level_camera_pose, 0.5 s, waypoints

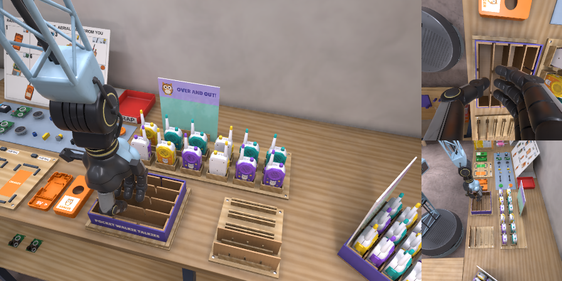R -186 562 412, 3 100 9, 23 -9 97, 7, tips 0 -16 175, 30 15 178, 0 14 177, -30 15 178. Camera 650, 2 67 74, 100 -3 0
R454640353503600509523491597007t500500500i500500500m500500500r500500500

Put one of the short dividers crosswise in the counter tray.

R461632344503600508524491597010t500499501i500501500m500502501
